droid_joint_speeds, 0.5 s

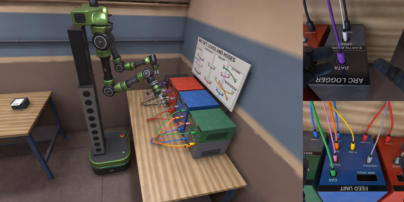R joints 19 -4 129 -25 -86 -118, 472 -378 354, 37 7 -93, -17 98 0, 126, tips 0 -75 145, 12 74 147, -12 74 147. L joints -14 12 100 -42 -97 -88, 593 171 295, 31 -4 -95, 13 99 0, 53, tips 0 36 134, 12 -35 135, -12 -35 135. Torso joints 814. Base. Camera 145 -1390 1061, 20 80 -56, 98 -21 4

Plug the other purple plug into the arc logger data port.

[0.00, 0.00, 0.00, 0.00, 0.00, 0.00, 0.00, 0.000, 0.000, 0.000, 0.000, 0.000, 0.000, 0.000, 0.000, 0.000, 0.38, -0.56, 0.80, 0.40, 0.39, -0.60, 0.37, 0.000, 0.008, 0.008, 0.000, -0.009, 0.008, 0.000, -0.009, 0.008, 0.000, 0.000, 0.000, 0.000]
